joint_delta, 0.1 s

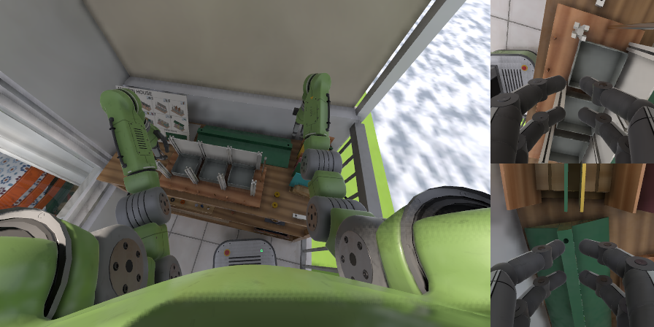R joints 10 30 34 43 127 138 -41, 627 -292 210, -1 -1 -100, -93 37 0, 13, tips 18 -14 147, 18 15 146, -18 14 147, -18 -15 147. L joints 17 -10 87 38 115 154 -83, 498 327 264, 0 0 -100, 100 -2 0, 13, tips 19 14 147, 18 -14 147, -18 -15 147, -18 15 146. Torso joints 783. Base. Camera 101 -3 833, 50 -3 -86, -5 -100 0

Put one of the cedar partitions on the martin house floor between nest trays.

R550549457472524458488501t500500500i500500500m500500500r500500500 L500500500500500500500501i500499500m500500500r500500499 B500500500
